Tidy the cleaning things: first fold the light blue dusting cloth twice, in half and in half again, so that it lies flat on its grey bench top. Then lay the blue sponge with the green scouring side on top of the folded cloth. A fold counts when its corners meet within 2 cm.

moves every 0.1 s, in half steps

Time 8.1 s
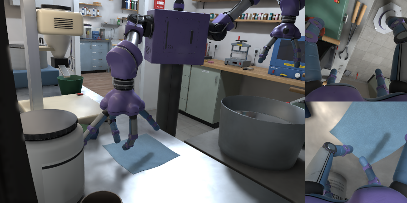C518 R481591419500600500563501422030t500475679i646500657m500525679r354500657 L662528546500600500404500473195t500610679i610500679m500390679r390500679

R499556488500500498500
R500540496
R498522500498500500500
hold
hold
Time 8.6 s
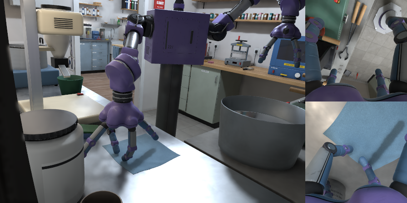C518 R481599418500600500563500422030t500475679i646500657m500525679r354500657 L662528546500600500404500473195t500610679i610500679m500390679r390500679

hold
R500502500
R500504500
R500506500
hold
R500506500t500499501
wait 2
Rt500504501m500496501
Rt500504500
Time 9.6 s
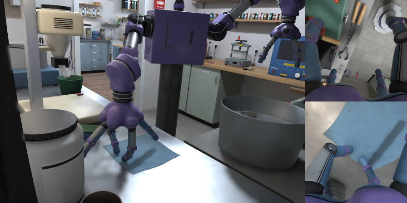C518 R481599417500600500563500422025t500478679i646500657m500523679r354500657 L662528546500600500404500473195t500610679i610500679m500390679r390500679

Rt500505500m500495500
R500508502t500505500m500495500
Rt500504500m500495500
Rt500504500m500496500
Rt500504500m500496500
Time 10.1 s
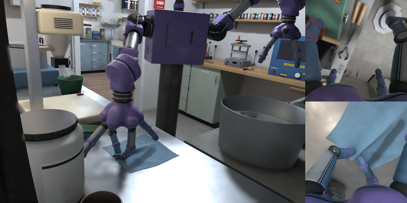C518 R481599417500600500563500422009t500486678i646500657m500515678r354500657 L662528546500600500404500473195t500610679i610500679m500390679r390500679

Rt500504501m500496501
Rt500504501m500496501
R500508502t500504500m500496500
Rt500501499m500498499
Rt500506497i498500502m500493496r502500502
R500510502t500509495i493500506m500487493r507500506
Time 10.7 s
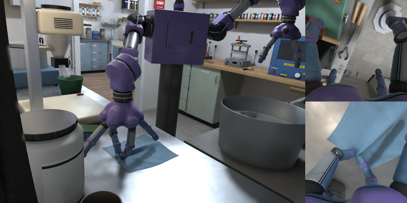C518 R481599417500600499563499422002t500489679i646500658m501511679r354500658 L662528546500600500404500473195t500610679i610500679m500390679r390500679

R500508502t500511495i492500506m499485492r508500506
Rt500509495i492500506r508500506
Ri492500506r508500506
Ri492500505r508500505
Ri492500505r508500505
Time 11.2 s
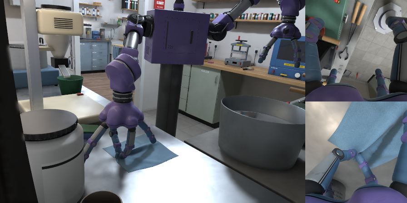C518 R481599418500600499563500422000t500491679i634500667m500510678r366500667 L662528546500600500404500473195t500610679i610500679m500390679r390500679

Ri492500505r508500505
Ri492500505r508500505
R500496498500502500500i492500505r508500505
R504480496500508500500i491500504r509500504
R506464496500514500500i492500504r508500504
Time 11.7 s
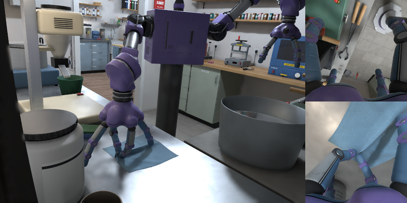C518 R481597417500600500561500421000t500491679i621500674m501510679r379500674 L662528546500600500404500473195t500610679i610500679m500390679r390500679

R506454494500518500500i494500503
R506452492500518500500
R506452492500516498500
R506450494500516498500
R506450494500518500500
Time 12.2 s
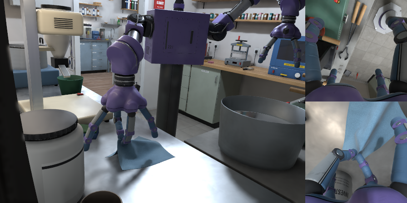C518 R483584415501600499547499412000t500491679i615500677m501510679r384500677 L662528546500600500404500473195t500610679i610500679m500390679r390500679

R506458494502516500500
R504476496
R502494498500502500500
R500502500
hold
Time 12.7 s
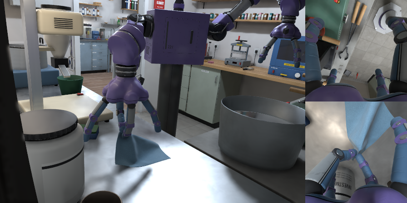C518 R484579414501600499541499409000t500491679i615500677m501510679r384500677 L662528546500600500404500473195t500610679i610500679m500390679r390500679

hold
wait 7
R496492506492488494500
R491482511483476489500
R485480517481470489500
R483484519483468491500
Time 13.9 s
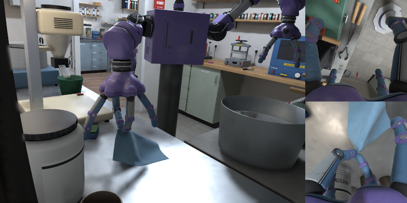C518 R482576416507599490553488416000t500491679i615500677m501510679r384500677 L662528546500600500404500473195t500610679i610500679m500390679r390500679

R479494525490466495500
R474504532496466496500
R468514538500466498500
R464520542502466500500
R464526544502470500500
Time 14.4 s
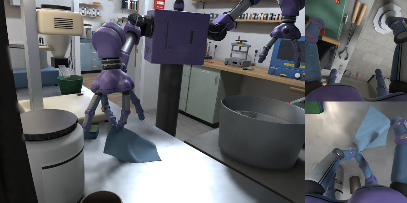C518 R475577425513598488576482437000t500491679i615500677m500510679r384500677 L662528546500600500404500473195t500610679i610500679m500390679r390500679

R468530546502474500500
R477532547502474498500
R483534547500476496500
R491540547500478494500
R497544546500482492500
